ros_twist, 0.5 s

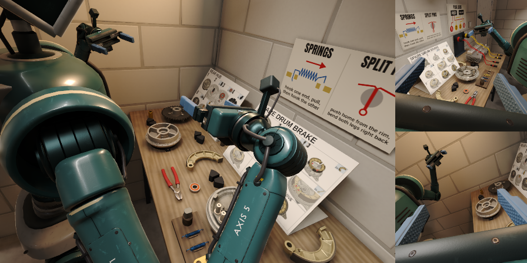R 318 -225 1267, 16 98 -7, 96 -17 -22, 110. L 286 267 1310, 27 -96 -7, -93 -25 -25, 110. Base. Camera 41 -531 1454, 54 65 -54, 80 -60 7

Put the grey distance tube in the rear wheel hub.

right_twist: {linear: {x: 0.000, y: 0.000, z: 0.000}, angular: {x: 0.00, y: 0.00, z: 0.00}}
right_gripper: {position: 0.110}
left_twist: {linear: {x: 0.000, y: 0.000, z: 0.000}, angular: {x: 0.00, y: 0.00, z: 0.00}}
left_gripper: {position: 0.110}
cmd_vel: {linear: {x: 0.035, y: -0.042}, angular: {z: 0.044}}
